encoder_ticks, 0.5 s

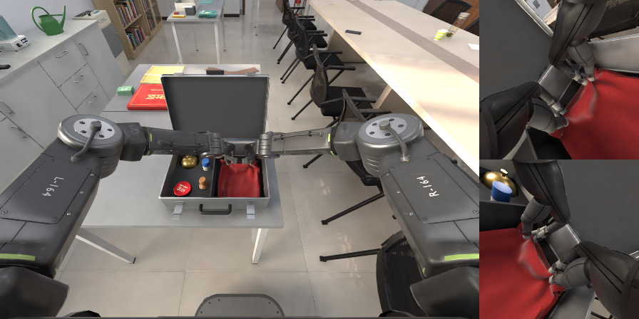R joints 85 17 -123 73 54 -30 67, 616 -44 831, 0 0 -100, 93 37 0, 0, tips 13 31 106, 22 40 105, 6 42 107, -8 36 47, -18 35 43. L joints 84 16 -122 72 55 -30 64, 618 40 832, 0 0 -100, -92 38 0, 1, tips 12 -29 105, 18 -43 106, 3 -42 105, -8 -36 47, -18 -35 43. Torso joints 757. Base. Head 0 50. Camera 133 0 1422, 64 0 -77, 0 -100 0
3014,2236,643,2877,2660,1703,2808,0,13,31,106,22,40,105,6,42,107,-8,36,47,-18,35,43,3007,2233,655,2866,2674,1706,2776,1,12,-29,105,18,-43,106,3,-42,105,-8,-36,47,-18,-35,43,757,0,0,2048,2048,2616

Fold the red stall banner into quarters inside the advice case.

2990,2221,644,2835,2659,1720,2797,0,15,57,95,16,30,100,3,29,99,-8,37,47,-17,34,43,2984,2220,655,2826,2672,1724,2766,0,15,-53,94,16,-30,100,4,-32,99,-8,-35,47,-18,-35,43,757,0,0,2048,2048,2616
